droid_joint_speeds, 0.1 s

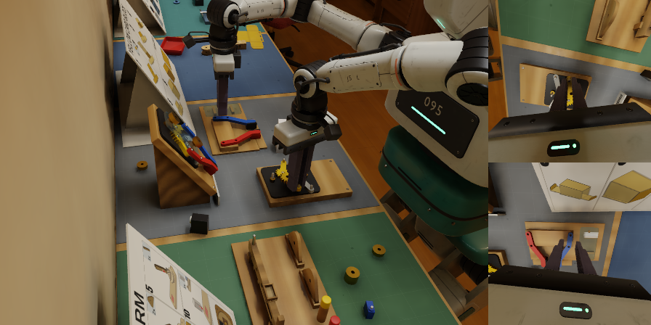R joints 107 72 -97 98 -83 98 -138, 433 -417 62, 0 0 -100, -27 -96 0, 30. L joints 133 -11 -123 89 142 -60 173, 376 -85 53, 1 0 -100, 98 20 0, 12. Torso joints 203. Base. Camera 780 531 700, -31 -71 -64, -93 37 5

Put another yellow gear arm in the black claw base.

[0.00, 0.00, 0.00, -0.01, 0.00, 0.00, 0.00, 0.77, -0.02, -0.03, 0.00, 0.00, -0.01, 0.02, 0.02, 1.00, 0.000, 0.000, 0.000, 0.00]
